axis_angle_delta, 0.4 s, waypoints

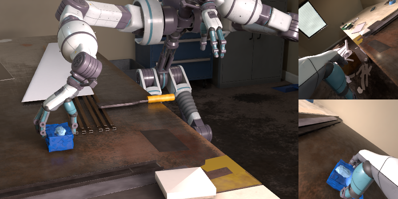R 787 -763 829, 0 0 -100, -1 -100 0, 82, tips 21 9 154, 29 111 155, 5 112 155. L 596 -81 1033, 0 0 -100, -100 0 0, 119, tips 21 14 152, 30 -130 154, 6 -130 154. Camera 2445 -1016 1469, -90 32 -30, 34 94 0

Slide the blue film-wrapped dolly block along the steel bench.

right position: 2.4 2.0 0.3; rotation: -0.16 0.15 0.98 0.5; gripper: 6.7; thumb: 0.7 4.0 -0.6; index: 0.0 -2.4 -0.1; middle: 0.1 -1.4 -0.1
left position: 0.0 0.1 0.0; rotation: -0.93 0.36 0.07 0.1
